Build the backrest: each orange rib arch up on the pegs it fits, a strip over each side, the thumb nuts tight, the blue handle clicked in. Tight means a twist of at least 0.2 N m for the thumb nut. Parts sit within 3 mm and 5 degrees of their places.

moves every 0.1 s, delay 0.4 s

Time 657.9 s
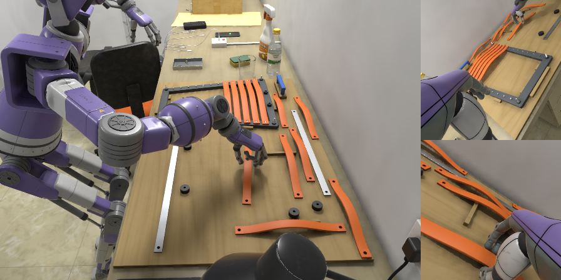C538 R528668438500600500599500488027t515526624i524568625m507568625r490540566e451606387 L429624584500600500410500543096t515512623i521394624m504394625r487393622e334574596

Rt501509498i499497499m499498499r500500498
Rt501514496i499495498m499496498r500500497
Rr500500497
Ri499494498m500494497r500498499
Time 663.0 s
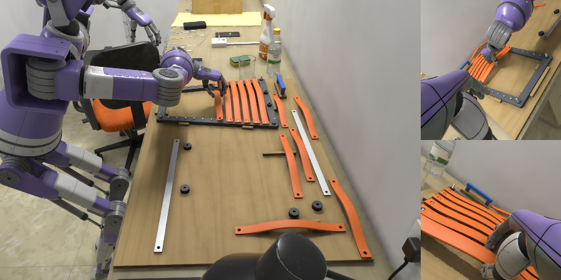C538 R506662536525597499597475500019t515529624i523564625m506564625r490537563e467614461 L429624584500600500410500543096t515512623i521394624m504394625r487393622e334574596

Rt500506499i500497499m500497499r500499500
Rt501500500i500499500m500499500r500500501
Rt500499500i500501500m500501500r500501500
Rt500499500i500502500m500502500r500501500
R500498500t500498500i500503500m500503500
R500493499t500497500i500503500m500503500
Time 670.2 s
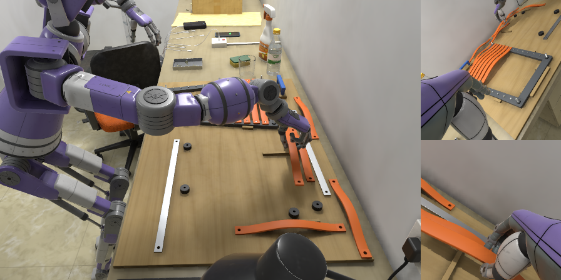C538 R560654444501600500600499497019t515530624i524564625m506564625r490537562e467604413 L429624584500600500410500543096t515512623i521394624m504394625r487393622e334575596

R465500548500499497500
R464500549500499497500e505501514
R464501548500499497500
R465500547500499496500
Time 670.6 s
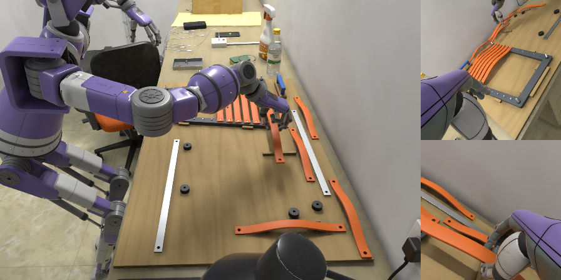C538 R548650461506600500600494498019t515530624i524564625m506564625r490537562e466603409 L429624584500600500410500543096t515512623i521394624m504394625r487393622e334575596

R464500549500499496500
R465500547500499497500e507504531
R464501549500499497500e506503535
R465500547500499496500e505503538
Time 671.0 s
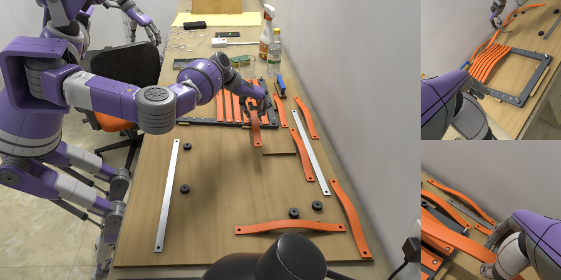C538 R534650481511599500599489499019t515530624i524564625m506564625r490537562e468604414 L429624584500600500410500543096t515512623i521394624m504394625r487393622e334575596

R465500547500499496500e503504541
R464500548500499497500e501505544
R465500547500500497500e498504546
R466502546500500496500e495504547
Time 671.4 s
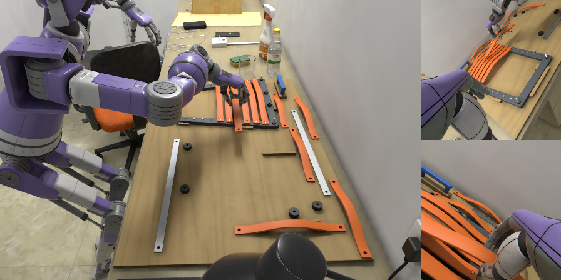C538 R521650498516599500599484500019t515530624i524564625m506564625r490537562e471606427 L429624584500600500410500543096t515512623i521394624m504394625r487393622e334574596

R469506544500499496500e492505545
R474513540500499497500
R488523525
R500528510
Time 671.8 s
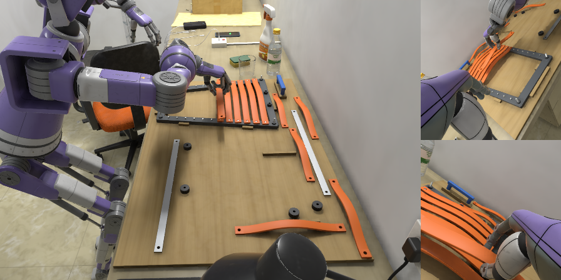C538 R506650521522598500598478501019t515530624i524564625m506564625r490537562e471608445 L429624584500600500410500543096t515512623i521394624m504394625r487393622e334575596

R505521501
hold
hold
hold
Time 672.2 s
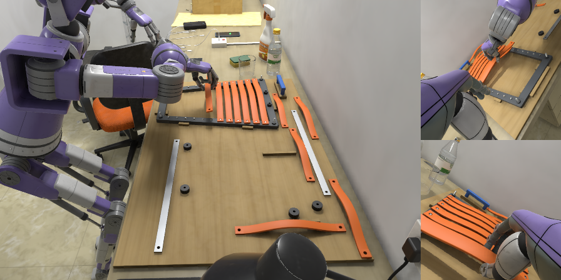C538 R496655536526596500596474502019t515530624i524564625m506564625r490537562e468612461 L429624584500600500410500543096t515512623i521394624m504394625r487393622e334574596

R500502498501499499500
R499503496501499498500
R499503497
R500502499
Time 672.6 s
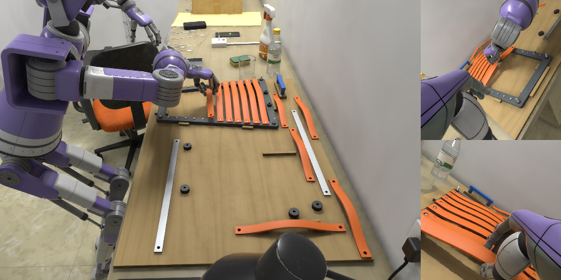C538 R497660537526596500596474502019t515530624i524564625m506564625r490537562e467614461 L429624584500600500410500543096t515512623i521394624m504394625r487393622e334575596

R501503500
R500503500
R500503500
R500504500
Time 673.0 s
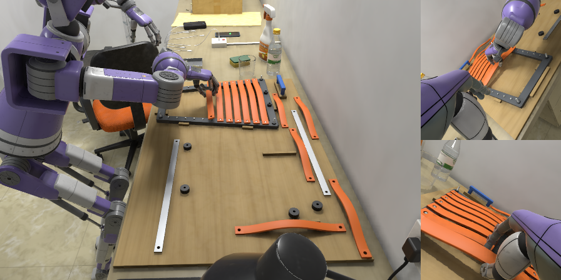C538 R497661536528596501596472502019t515530624i524564625m506564625r490537562e467615459 L429624584500600500410500543096t515512623i521394624m504394625r487393622e334575596

hold
hold
hold
Rt500506499i500497499m500497499
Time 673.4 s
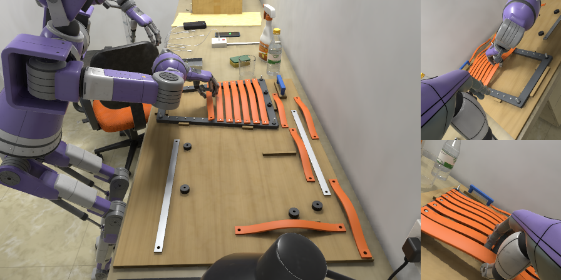C538 R497663536528596501596472502019t515530624i524564625m506564625r490537562e467616460 L429624584500600500410500543096t515512623i521394624m504394625r487393622e334575596

Rt499500500i500499500m500499500
Rt500499500i500501500m500501500
Rt500499500i500502500m500502500
R500498500t500498500i500503500m500503500
R500492499t500498500i500503500m500503500e502493499
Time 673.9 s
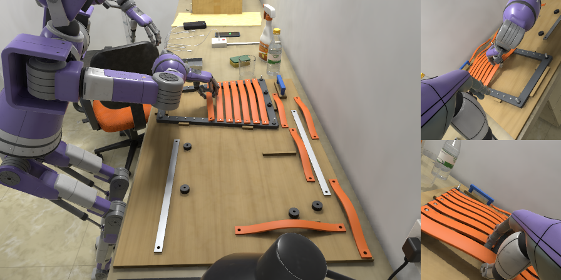C538 R497663536528596501596472502020t515530624i524564625m506564625r490537562e467616460 L429624584500600500410500543096t515512623i521394624m504394625r487393622e334575596

R502478496500501500500t500496500i500503500m500503500e505486496
R506467491r500502502e507483492
R514473476500503501500m500502500r500503503e509485478
R522486461500504501500i500501500e509490465
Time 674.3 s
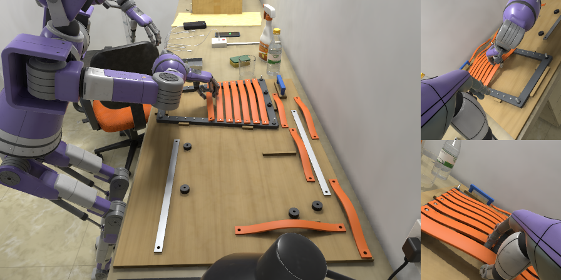C538 R497663536528596501596472502024t515528624i524567625m506567625r490537562e467616460 L429624584500600500410500543096t515512623i521394624m504394625r487393622e334575596

R528496452500505502500e508494457
R528499452500505502500r500501501e505497458
R528499452500506502500e502497459
R528499452500506502500e499498459
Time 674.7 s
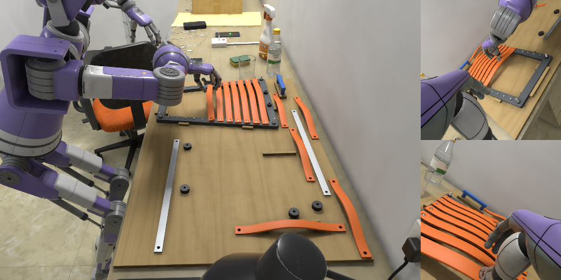C538 R499654533528596501596472501030t515524624i524569625m506569625r490538564e469610455 L429624584500600500410500543096t515512623i521394624m504394625r487393622e334574596

R528500453500505502500e498495463
R528501451500505502500
R527500452500505501500
R528500451500506501500
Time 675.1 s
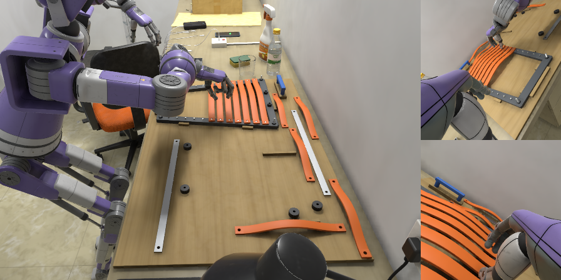C538 R511652511525597499596475493032t515524624i524570625m506570625r490540566e471608438 L429624584501600500410501543096t515512623i521394624m504394625r487393622e334575596

R528500452500506502500e493494470
R528500452500506502500e492493472
R528499452500505501500e492494475
R528500453500505501500e491496477
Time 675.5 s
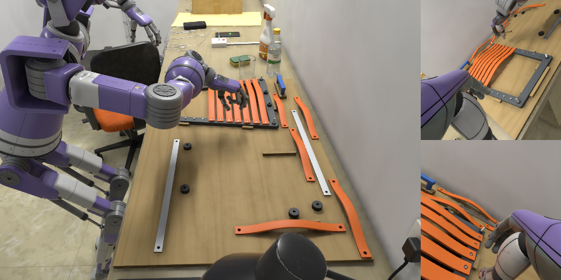C538 R522652491523597498596477486032t515524624i524570625m506570625r490540566e470607422 L429624584501600500410501543096t515512623i521394624m504394625r487393622e334575596

R529500451500505502500e492496480
R528500451501505502500e493496483
R527500452501506501500e493497485
R527499452500506501500e495497489
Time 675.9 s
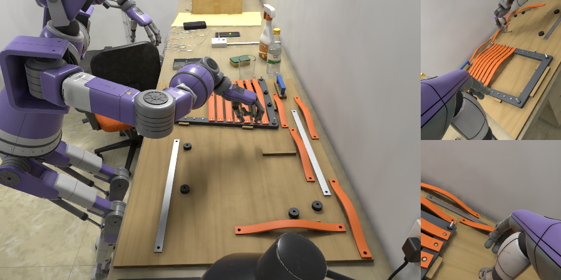C538 R533652472520598496596480478032t515524624i524570625m506570625r490540566e466605410 L429624584501600500410501543096t515512623i521394624m504394625r487393622e334574596

R527500453500505501500e496497492
R528500452500505501500
R528500452501505501500
R528500452501506502500
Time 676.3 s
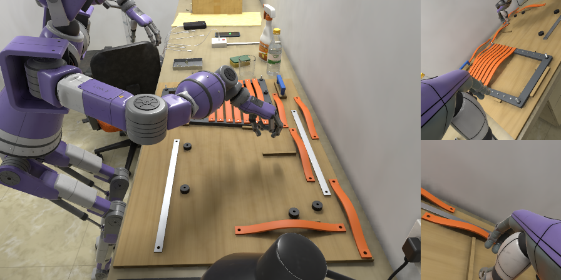C538 R544652451517598496594483471032t515524624i524570625m506570625r490540566e463604403 L429624584501600500410501543096t515512623i521394624m504394625r487393622e334574596

R526500455500505501500
R522499462500504500500
R513500476500503500500
hold
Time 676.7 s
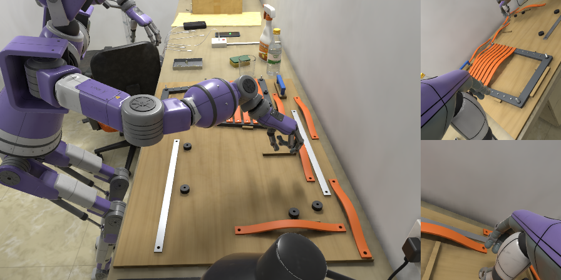C538 R555652431514599495592485464032t515524624i524570625m506570625r490540566e462603401 L429624584501600500410501543096t515512623i521394624m504394625r487393622e334574596

hold
hold
B500500501
B501499508
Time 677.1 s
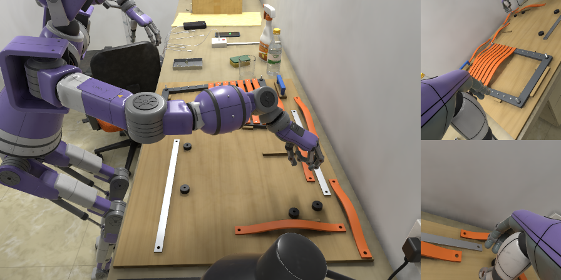C538 R563652415512599495590487458032t515524624i524570625m506570625r490540566e463603404 L429624584500600500410500543096t515512623i521394624m504394625r487393622e334574596

B505498522
B509497539
B513497553
B515496564
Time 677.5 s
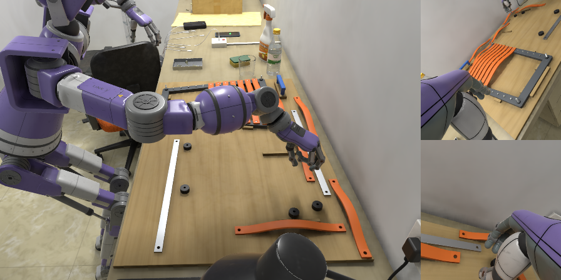C538 R563652416512599495590487458032t515524624i524570625m506570625r490540566e464603404 L429624584500600500410500543096t515512623i521394624m504394625r487393622e334574596

B517495571
R500500500 B517495575
B517495573
B516495567
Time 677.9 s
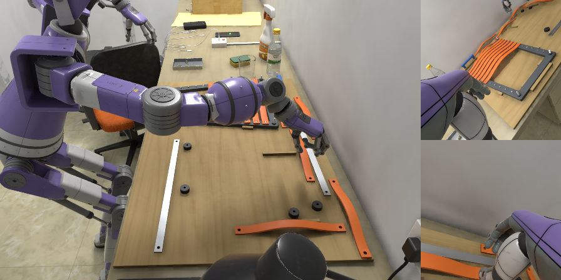C538 R572652435513599496593487467032t515524624i524570625m506570625r490540566e474603413 L422624589501600500406500534096t515512623i521394624m504394625r487393622e327574592

B514496558
B511497547
B506498530
B503499514
